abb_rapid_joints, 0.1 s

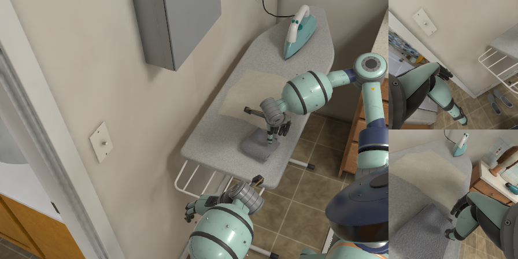R joints -36 115 35 124 86 -99 143, 411 -413 929, 2 13 -99, -9 -99 -13, 41, tips 15 19 124, 21 75 125, 4 75 125, -12 75 121. L joints 123 32 -90 126 -95 90 -85, 426 52 1061, 0 0 -100, -100 0 0, 96, tips 15 12 123, 21 -106 124, 4 -106 125, -13 -107 122. Torso joints 302. Camera 117 577 2097, 36 -57 -74, -89 -45 -8
T_ROB_R: MoveAbsJ [-35.5,114.5,34.8,123.7,86.1,-99.5,142.6], vmax, fine, tool0;
T_ROB_R: g_MoveTo 40.9;
T_ROB_R: Set_thumb [15.3,18.7,124.3];
T_ROB_R: Set_index [21.2,74.7,125.1];
T_ROB_R: Set_middle [4.0,74.5,125.0];
T_ROB_R: Set_ring [-12.4,75.0,121.2];
T_ROB_L: MoveAbsJ [122.5,31.7,-90.1,126.3,-95.3,90.4,-85.5], vmax, fine, tool0;
T_ROB_L: g_MoveTo 96.0;
T_ROB_L: Set_thumb [15.0,12.0,123.1];
T_ROB_L: Set_index [21.1,-105.6,124.2];
T_ROB_L: Set_middle [4.0,-106.2,125.3];
T_ROB_L: Set_ring [-12.6,-106.9,121.5];
Set_torso [302.2];

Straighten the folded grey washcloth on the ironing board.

T_ROB_R: MoveAbsJ [-35.2,114.2,34.6,123.5,85.8,-99.7,142.0], vmax, fine, tool0;
T_ROB_R: Set_thumb [15.3,18.9,124.4];
T_ROB_R: Set_index [21.0,74.7,124.7];
T_ROB_R: Set_middle [4.0,74.6,125.0];
T_ROB_R: Set_ring [-12.3,75.1,121.2];
